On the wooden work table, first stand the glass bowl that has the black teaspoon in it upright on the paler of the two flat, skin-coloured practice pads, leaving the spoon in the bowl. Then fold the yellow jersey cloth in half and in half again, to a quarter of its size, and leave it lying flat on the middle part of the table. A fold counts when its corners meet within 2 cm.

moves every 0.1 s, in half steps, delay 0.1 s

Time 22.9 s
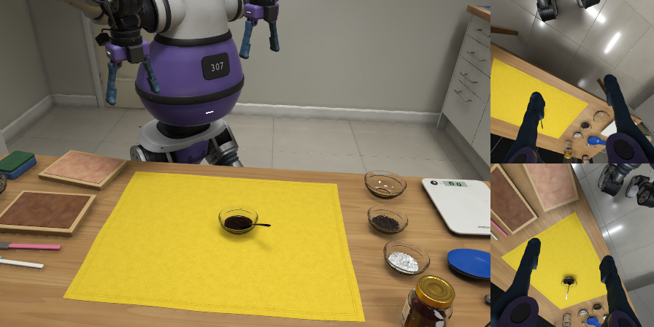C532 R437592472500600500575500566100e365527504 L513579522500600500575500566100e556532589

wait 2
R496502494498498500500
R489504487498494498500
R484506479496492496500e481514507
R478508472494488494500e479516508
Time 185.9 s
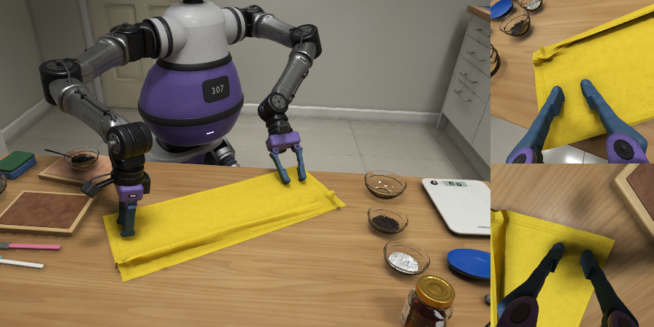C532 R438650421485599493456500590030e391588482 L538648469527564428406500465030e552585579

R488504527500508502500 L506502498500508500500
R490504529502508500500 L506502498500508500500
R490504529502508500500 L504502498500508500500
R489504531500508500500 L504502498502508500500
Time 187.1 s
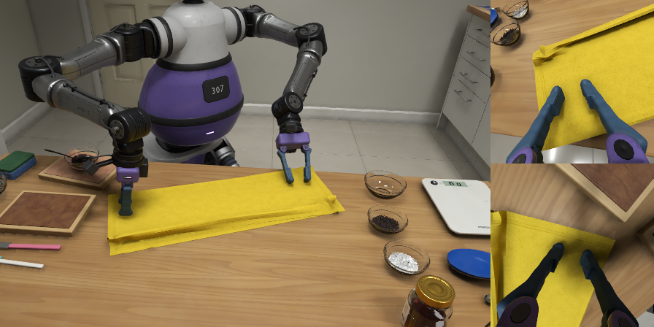C532 R433650439483598495472500596030e376587487 L541648469513564424401500483030e558585582

R498504520502504500500 L504502498500504500500
hold
hold
hold
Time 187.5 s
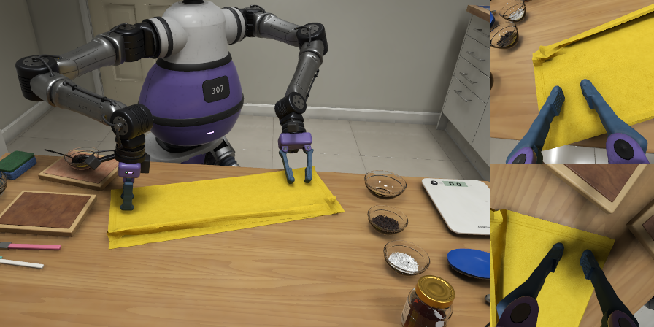C532 R433650443483598496476500597030e375587488 L542648469510564424401500487030e558585583

R500488502502500500510e502490498 L500488502500500500510
R500468502502496500500 L498470504
R504446498500492498500 L490448505500502500500
R512434497500484498500 L475440508500504500500
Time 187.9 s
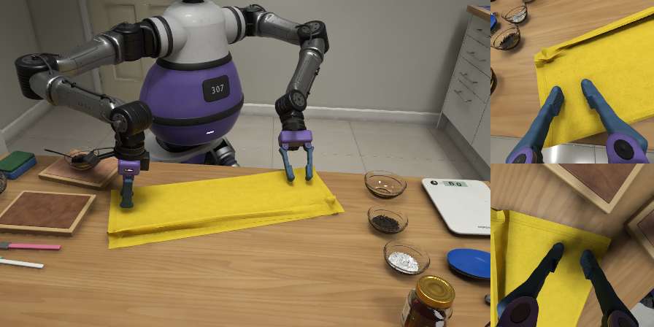C532 R433646443483598496475499597033e374586488 L542645469510564424401500487039e559582583

R535442493500470498500 L448454502498504500500e490468495
R557458488500456498500 L418478496496506500500e473482482
R570476483500450498500 L402496492496506500500
R576488484500448498500 L398500492496504500500
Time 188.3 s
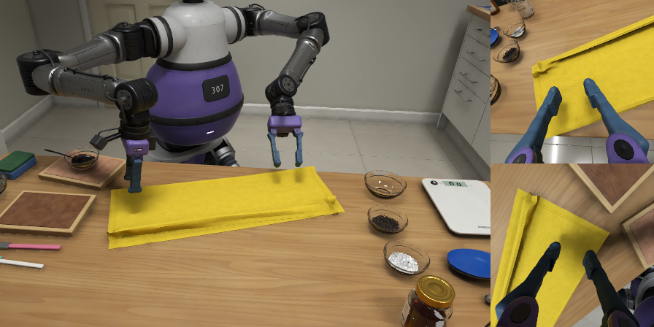C532 R440634442486599493454500589040e379583486 L530636470507563423400500490040e557576582

R577494484500446498500 L398502492496506500500
R576496484500446498500e553492486 L398502492498506500500
R575500486500448498500e555490486 L398502492498506500500e444508470
R575500486498448498500 L400504490496506500500e440504471
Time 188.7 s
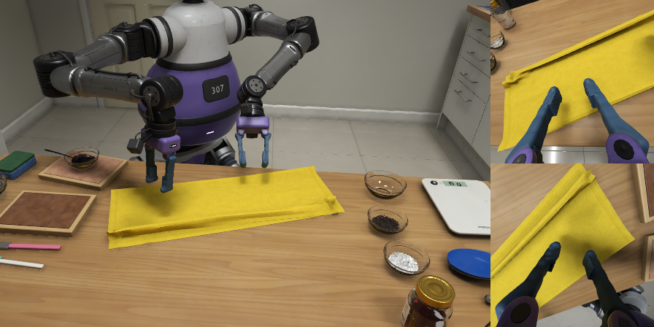C532 R457632438491599489422500563040e391582482 L507636468504561421400500495040e547579576

R576504484496446498500 L409512489496506500500e440514473
R576510484496446500500 L423522488
R576512484496448502500 L455534486498502500500
R575512486494448502500 L485546485
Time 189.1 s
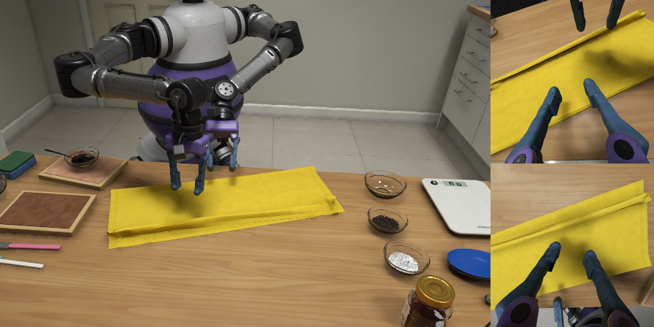C532 R474633435497599485404501527040e404582480 L487639465502560420400500498040e534582570

R575512486494446500500 L499540490
R573510486494448500500 L500528496
R559508487494458500500 L502520498
R541508491496470500500 L502512500
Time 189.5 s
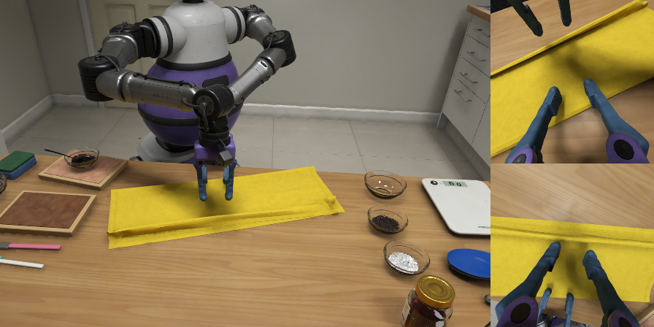C532 R491636432503598482401500486040e418583480 L485647463501559419400500499040e530588569

R520504496498486500500 L500504500
R506500498498496500500 L500504500
hold
hold
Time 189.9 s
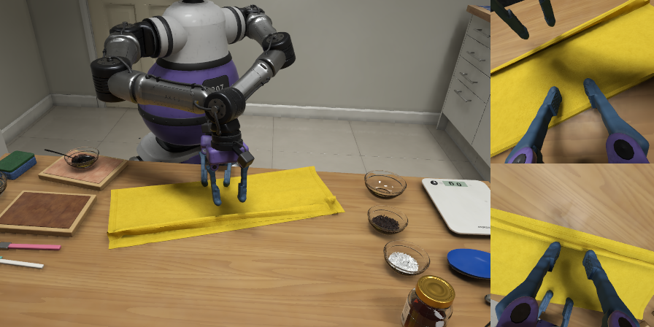C532 R496637431505598480404500473040e423584481 L485648463501559419400500499040e530589569

hold
hold
R503514490
R506526480
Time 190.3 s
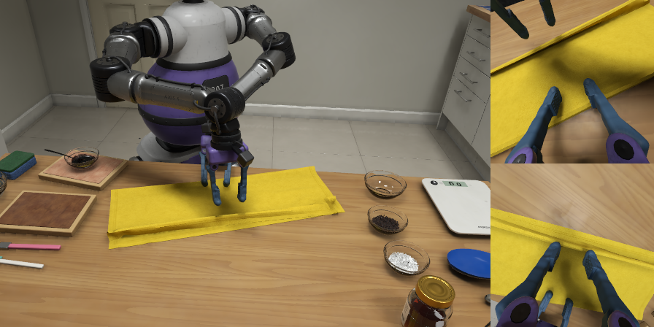C532 R496637431506598480404500473040e423584480 L485648463501559419400500499040e530589569

R508540475
R508546473
R505542486
R500530502500500500500
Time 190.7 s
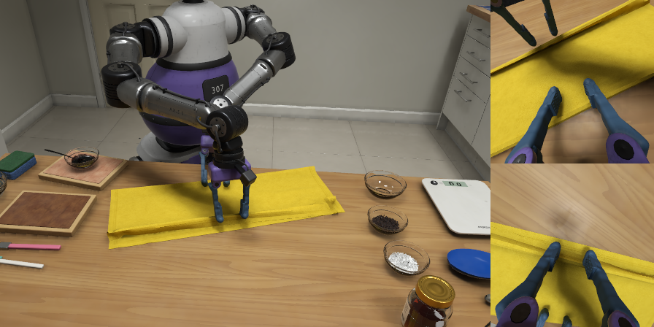C532 R498646425505598480404500473040e429588482 L485648463501559419400500499040e530589569

R497520510
R495512514e482496497
R497508512
R497504508
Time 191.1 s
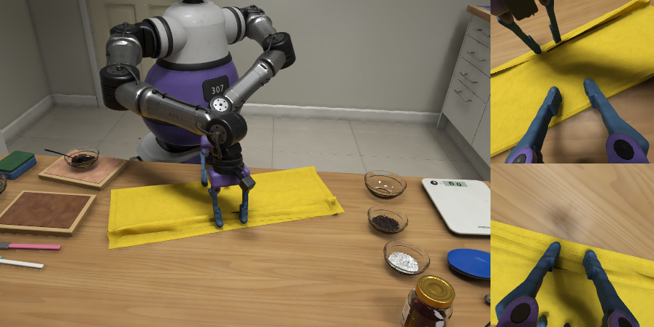C532 R497649428505598480404500473040e427589481 L485648463501559419400500499040e530589569

hold
hold
hold
R500504496
R503504490
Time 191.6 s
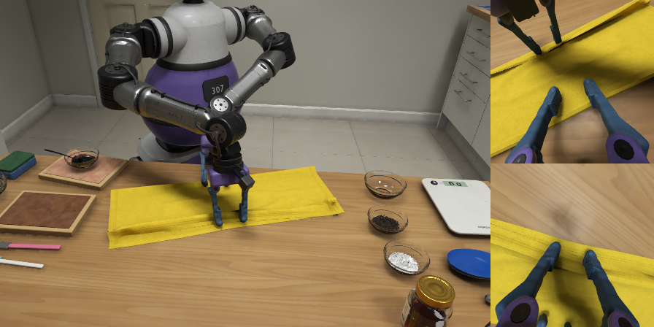C532 R497649428506598480404500473040e426589481 L485648463501559419400500499040e530590569

R505504484
R506504480
R506504478
R506504478
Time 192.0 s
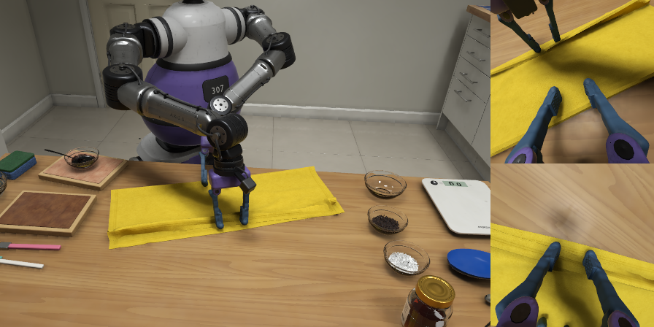C532 R498649426505598481404500473040e429589482 L485648463501559419400500499040e530590569

R505504482
R503504486
hold
hold
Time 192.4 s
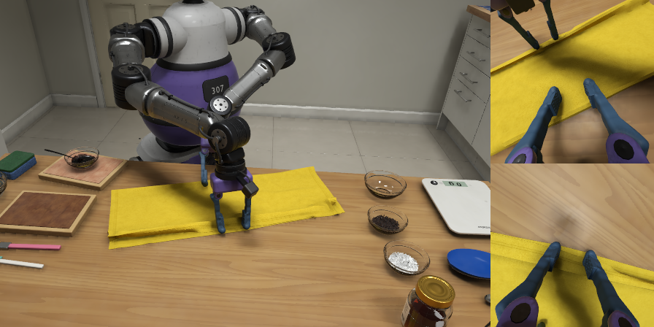C532 R499649422505598481404500473040e434590483 L485648463501559419400500499040e530590569

hold
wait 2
R501504492
R501504486
R503506488
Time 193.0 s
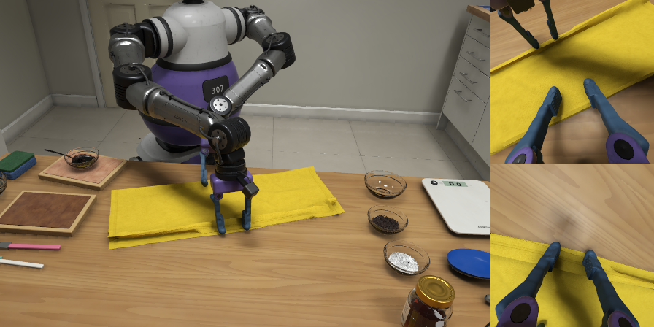C532 R499649421505598481404500473040e436590484 L485648463501559419400500499040e530590569

R503506490
L500504506
L497504514
L495504516
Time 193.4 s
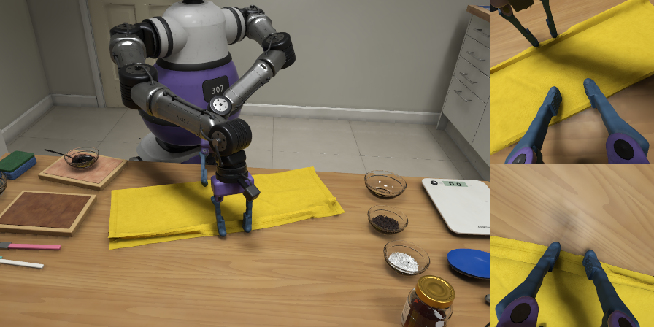C532 R500649420505598481404500473040e438590484 L485648464501558419400500499040e530589569

L495504516
R498504500
R498504504
R497506508
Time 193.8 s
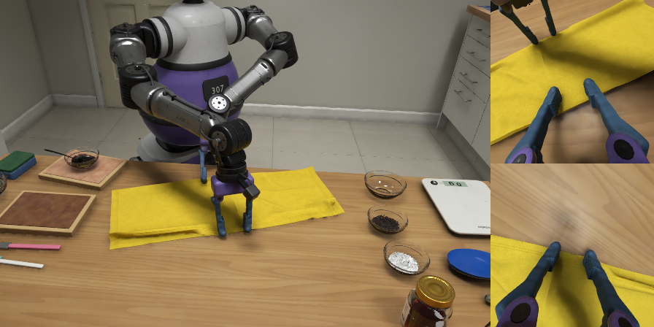C532 R500649420505598480404500473040e437590484 L485648466501558419400500499040e532589569

R497506508
L500504502
hold
hold
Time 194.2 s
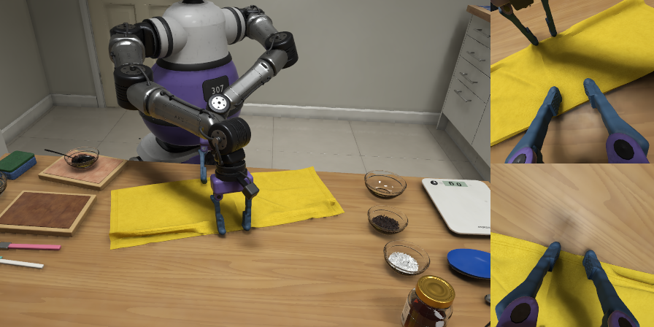C532 R499649421506598480404500473040e435590483 L485648466501558419400500499040e532589569

R498506502500500500490 L500506502502500500490
R498508502500500500490 L500508502502500500490
R498510502502500500490 L500510502500500500490
R500512502502500502490 L500510500500500500490
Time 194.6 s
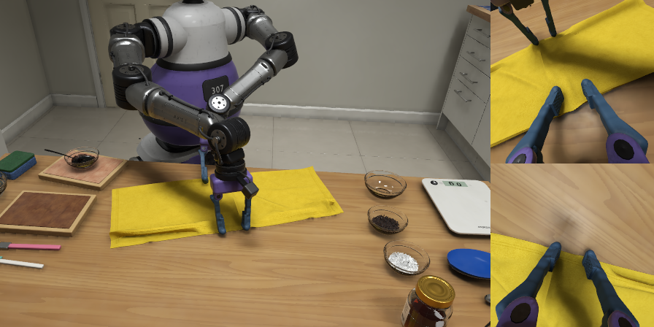C532 R499649422506598480404500473032e434590483 L484648466501558419400500499030e532589569

R500510502500500502490 L500510500502500500490e494496498
R498510500500500500490 L500510500502500500490
R498510498502500500490 L502510500502500500490
R498510498502500500491 L502510500502500500493
